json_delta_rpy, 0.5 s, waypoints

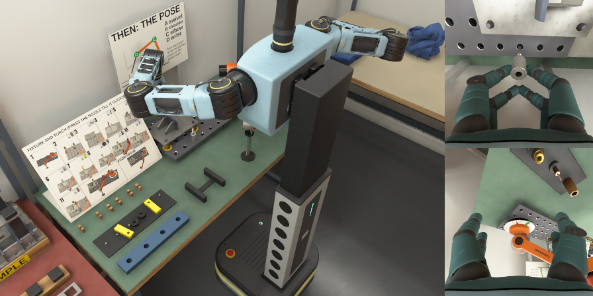R 251 -419 1041, 41 29 -87, -58 81 0, 112, tips 19 -66 131, 19 66 131, -19 66 131, -19 -66 131. L 568 119 990, 19 -3 -98, -1 100 -4, 16, tips 19 16 130, 19 -16 130, -19 -5 126, -19 5 126. Base. Camera -520 880 1987, 48 -52 -70, -74 -68 -1

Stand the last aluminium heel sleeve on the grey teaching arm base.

{"right": {"position": {"x": 0.0, "y": 0.3, "z": 0.1}, "rotation": {"roll": -0.1, "pitch": 0.0, "yaw": 0.0}, "thumb": {"thumb_x": 0.0, "thumb_y": 0.1, "thumb_z": 0.0}, "index": {"index_x": 0.0, "index_y": -0.1, "index_z": 0.1}, "middle": {"middle_x": 0.0, "middle_y": -0.1, "middle_z": 0.0}, "ring": {"ring_x": 0.0, "ring_y": 0.1, "ring_z": 0.0}}, "left": {"position": {"x": -0.3, "y": 0.0, "z": -14.4}, "rotation": {"roll": 0.0, "pitch": 0.1, "yaw": 0.0}, "grip": 0.02, "thumb": {"thumb_x": -0.2, "thumb_y": -21.8, "thumb_z": -10.8}, "index": {"index_x": 1.0, "index_y": 35.7, "index_z": -23.8}, "middle": {"middle_x": 0.0, "middle_y": 20.7, "middle_z": -13.4}, "ring": {"ring_x": 0.0, "ring_y": -20.9, "ring_z": -14.0}}, "base": {"forward": 0.0, "left": -0.1, "turn_left": 0.0}}
